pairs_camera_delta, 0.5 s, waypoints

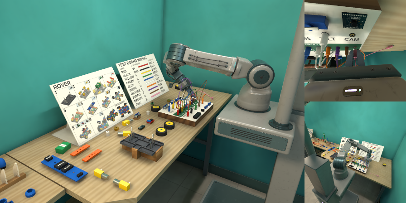R 267 -33 1533, 62 78 6, 35 -35 87, 10. Base. Camera 609, 2 -93 -38

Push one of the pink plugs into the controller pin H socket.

position x=+0 y=+4 z=+2 rotation rx=+0.1 ry=-0.1 rz=+0.1 grip=-10 | base forward=+0 left=+0 turn_left=+0.0
